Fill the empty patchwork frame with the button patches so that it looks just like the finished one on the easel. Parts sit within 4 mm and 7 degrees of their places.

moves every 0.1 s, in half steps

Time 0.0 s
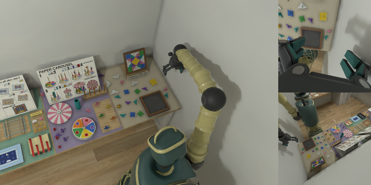C559 R595831498500600500597500525112e615732387

hold
B499500503
B497500511
B493500523
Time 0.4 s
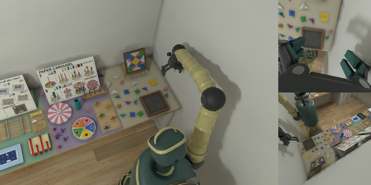C559 R591831498500600500596500527112e614732387

R496498500 B489500535
B487499545
R497500499 B484499554
B481499561
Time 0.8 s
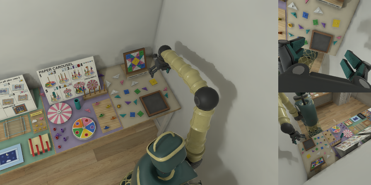C559 R566831493500600500591500541112e606732387

R498498496 B479499567
B478499573
B477498577
B476498579
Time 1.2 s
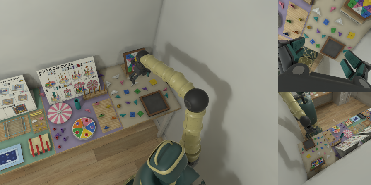C559 R529831478500600500580500560112e593732384

B477498576
B477498574
B478498571
B480499565
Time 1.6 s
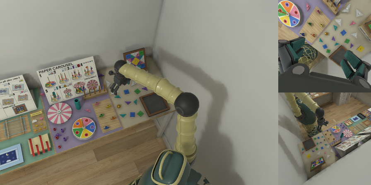C559 R498831456500600500565500576112e581732378

B482499558
B485499550
B488499541
R501500502 B491499530
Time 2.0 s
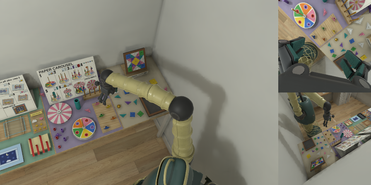C559 R481831439500600500553500585112e573732372

B494499519
B498500508
R504500503 B508500502
R501502502 B522500502
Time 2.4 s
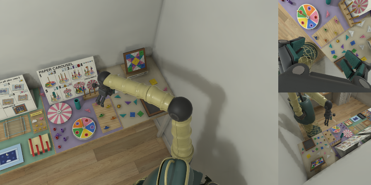C559 R478830437500600500552500586112e571732372

B536500504
B547500505
B554500506
R500498500 B557500506
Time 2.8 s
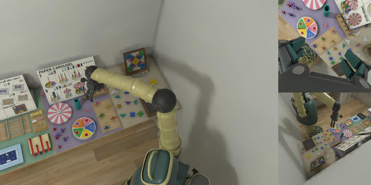C559 R457831447500600500550500586112e554732382

B554500505
B547500504
B535500503
B521500502
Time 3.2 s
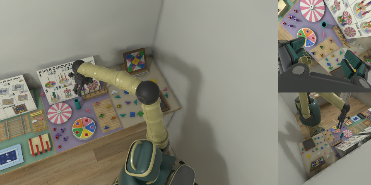C559 R440831455501600500550500587112e535732392

hold
hold
hold
hold
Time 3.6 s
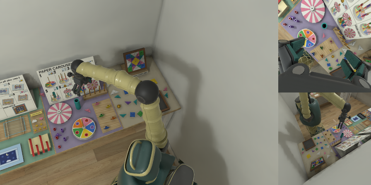C559 R439831455500600500549500587112e533732392

hold
hold
hold
hold
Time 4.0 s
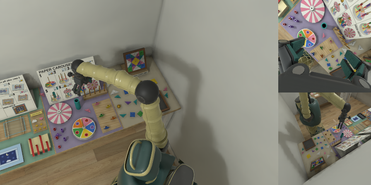C559 R439831455500600500550500587112e534732392

hold
hold
R508500512500506500460
R518502529501512502460
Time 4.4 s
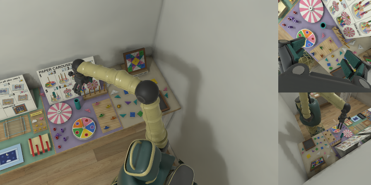C559 R440831456500600500551500586111e534732393

R533504551501520502460
R545506567502530504460
R553508583504538503460
R558510594504544503467
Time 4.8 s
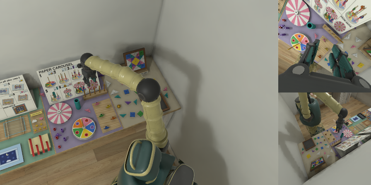C559 R451833473498600502571500570030e535732396

R562514597506550504500
R564518598506552504500
R564522593507554501500
R562528592507556501500
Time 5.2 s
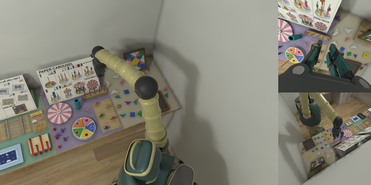C559 R465837494497600506593500537025e533734400

R561536591509558500500
R564540589509558500500
R563544585509560500500
R562550583508560498500
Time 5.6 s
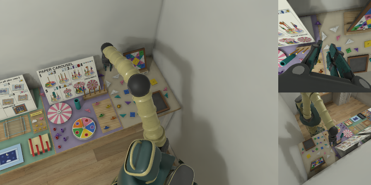C559 R479846514501599512600500493025e524738406

R560556580510560498500
R560564575510562498500
R555570569509560496500
R550580567508560494500
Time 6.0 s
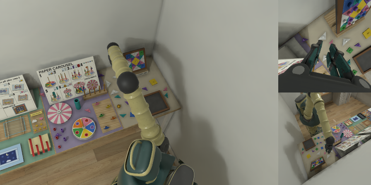C559 R492861530509598515586500449025e511748415

R542590560508558494500
R536596552506556495500
R531604541506554495500
R526608532506550495500
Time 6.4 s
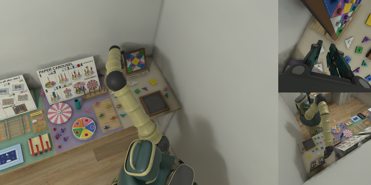C559 R500882541519597513558499419025e495764427

R517596516505540496500
R510576506503530496500
R504550500501518497500
R501532497502508499500
